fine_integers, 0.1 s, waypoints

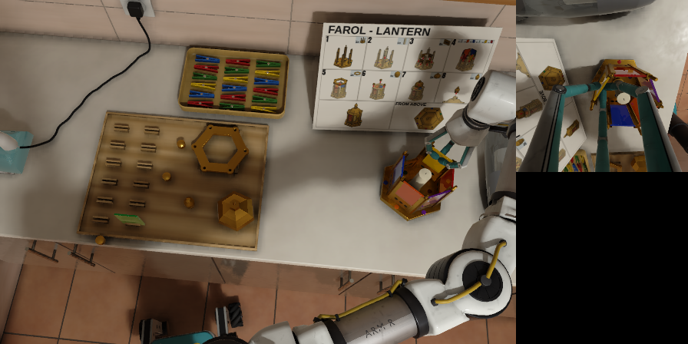R 417 -765 1031, 1 -3 -100, -63 77 -3, 4, tips 0 -9 199, 6 6 198, -6 6 199. Base. Camera 63 -264 2041, 36 -6 -93, -16 -99 0
41674,-76507,103093,-10516,29541,-448,367,0,-878,19938,551,571,19845,-567,563,19905,0,0,0

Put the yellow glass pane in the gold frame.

41728,-76525,102947,-10550,29597,-405,680,0,-993,19937,686,621,19849,-700,615,19911,0,5,2
